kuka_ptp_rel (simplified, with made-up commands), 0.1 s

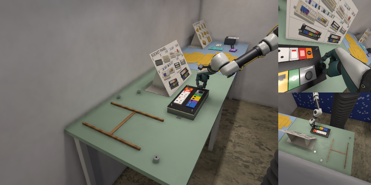R joints -34 60 90 15 -55 102, 248 -642 69, 0 0 -100, 25 -97 0, 3, tips 3 34 125, 28 58 126, 7 45 70, -10 41 63, -21 40 57. Torso joints 454. Base. Camera 667 354 599, -2 -87 -48, -100 5 -4

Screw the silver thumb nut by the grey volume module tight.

GRIP(0.0)
SET_thumb({thumb_x 1.8, thumb_y -0.3, thumb_z -0.6})
SET_index({index_x -1.1, index_y 0.5, index_z 0.0})
